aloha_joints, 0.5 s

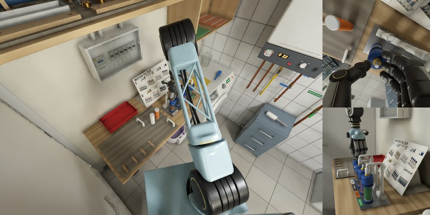R joints -8 53 -17 94 23 37 10, 773 -58 189, 0 0 -100, 85 -52 0, 23, tips 0 -24 176, 30 21 178, 0 22 178, -30 22 178. Torso joints 781. Camera 15 189 1046, 61 -12 -78, -19 -98 0
[-0.132, 0.922, -0.303, 1.636, 0.399, 0.650, 0.170, 0.15, 0.000, -0.024, 0.176, 0.030, 0.021, 0.178, 0.000, 0.022, 0.178, -0.030, 0.022, 0.178, 0.781]

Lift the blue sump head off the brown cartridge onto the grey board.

[-0.298, 0.984, -0.545, 1.630, 0.688, 0.733, 0.999, 0.15, 0.000, -0.024, 0.175, 0.030, 0.021, 0.178, 0.000, 0.022, 0.178, -0.030, 0.021, 0.178, 0.780]
